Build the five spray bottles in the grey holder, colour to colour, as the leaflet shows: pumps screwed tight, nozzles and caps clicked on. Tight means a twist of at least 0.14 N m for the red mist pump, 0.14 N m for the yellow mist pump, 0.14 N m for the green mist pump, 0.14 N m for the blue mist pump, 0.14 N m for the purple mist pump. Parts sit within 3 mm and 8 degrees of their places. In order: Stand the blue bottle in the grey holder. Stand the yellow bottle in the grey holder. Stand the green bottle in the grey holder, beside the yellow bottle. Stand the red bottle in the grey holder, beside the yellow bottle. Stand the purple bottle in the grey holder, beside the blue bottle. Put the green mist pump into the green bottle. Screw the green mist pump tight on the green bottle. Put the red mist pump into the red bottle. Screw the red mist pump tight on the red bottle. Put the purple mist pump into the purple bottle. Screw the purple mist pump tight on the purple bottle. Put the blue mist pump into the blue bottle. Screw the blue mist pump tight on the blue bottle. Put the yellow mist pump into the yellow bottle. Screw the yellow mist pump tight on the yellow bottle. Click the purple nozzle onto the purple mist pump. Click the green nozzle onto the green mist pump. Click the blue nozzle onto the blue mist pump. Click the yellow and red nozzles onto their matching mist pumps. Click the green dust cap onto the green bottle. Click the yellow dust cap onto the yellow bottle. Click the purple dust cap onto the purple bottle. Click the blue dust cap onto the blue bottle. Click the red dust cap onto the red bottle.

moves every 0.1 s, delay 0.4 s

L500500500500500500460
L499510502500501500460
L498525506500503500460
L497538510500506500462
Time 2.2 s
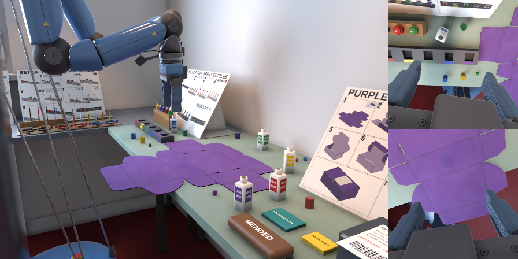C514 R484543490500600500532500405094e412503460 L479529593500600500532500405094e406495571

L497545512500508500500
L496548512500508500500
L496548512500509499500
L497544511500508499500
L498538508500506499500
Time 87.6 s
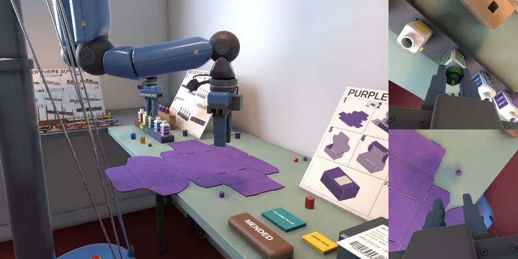C514 R518558445500600500462500408030e440503458 L453571605500600500578500437023e391503556

L500500500500558500500
L501500500500559500500
L501500500500559500500
L500500500500558499500
L500500500500558499500
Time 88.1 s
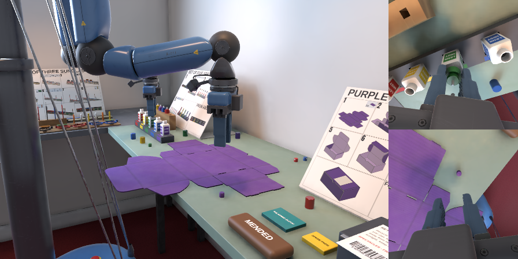C514 R518558445500600500462500408030e440503458 L453571605500600500477500403023e391503556

L500499500500558499500
L500499500500558500500
L500500500500554500500
L500500500500534500500
hold
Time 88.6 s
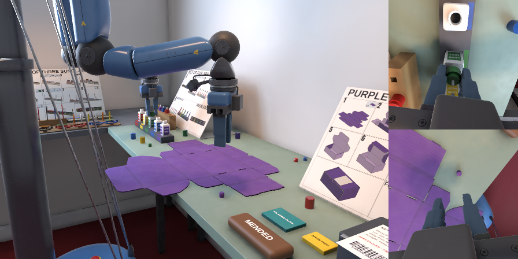C514 R518558445500600500462500408030e440503458 L453572605500600500402500479023e391503556

hold
hold
L500500500500500499515
L500500500500500500511
L500500500500500500500
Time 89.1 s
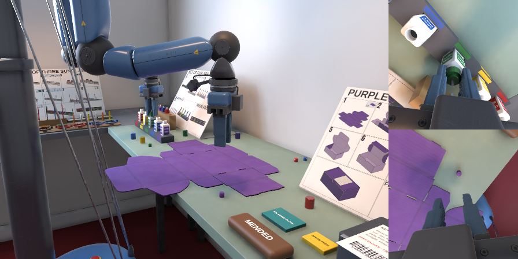C514 R518558445500600500462500408030e440503458 L453572606500600500409500541023e391503556

hold
hold
hold
L500499500500487500500
L500499500500463500500
L500500500500447500500
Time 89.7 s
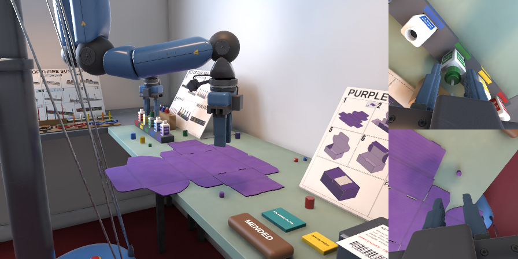C514 R518558445500600500462500408030e440503458 L453572606500600500409500541034e391503556

L500500500500442500500
L500500499500442500500
L500500499500442500500
L500500500500442500500
L500499500499441500500
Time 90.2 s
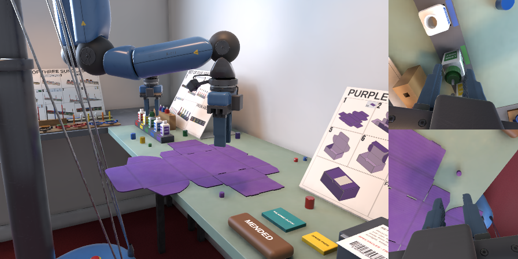C514 R518558445500600500462500408030e440503458 L453572606501600500400501494034e391503556

L500499500499441500500
L500500501500442501500
L500500500500442501500
L500500500500442500500
L499500500500442500500
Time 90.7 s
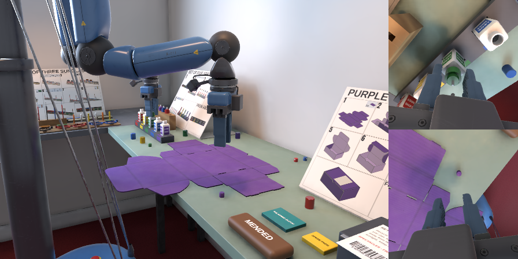C514 R518558445500600500462500408030e440503458 L453572605501600500463500407034e391503556

L499500500500442500500
L500499500500442500500
L500499500500442500500
L500500500500441499500
L500500500500442499500
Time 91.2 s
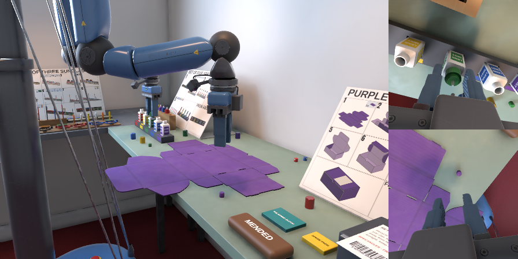C514 R518558445500600500462500408030e440503458 L453572606500600500567500426034e391503556

L500500500500442500500
L500500500500442500500
L500500500500442500500
L500499500500442500500
L500499500500455500466
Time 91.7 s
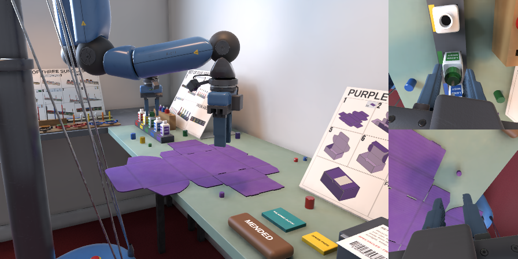C514 R518558445500600500462500408030e440503458 L453572606500600500596500529034e391503556

L500500500500479500500
hold
hold
hold
hold
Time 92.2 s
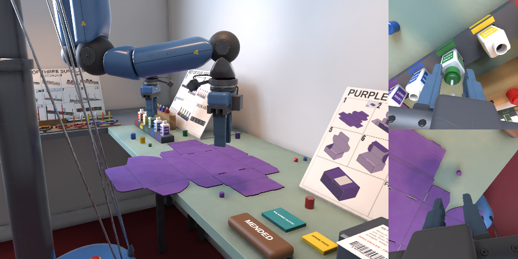C514 R518558445500600500462500408030e440503458 L453571606500600500524500597034e391503556

L500500499500513500500
L500500500500537500500
L500500500500553500500
L500500500500558500500
L500500500500558500500
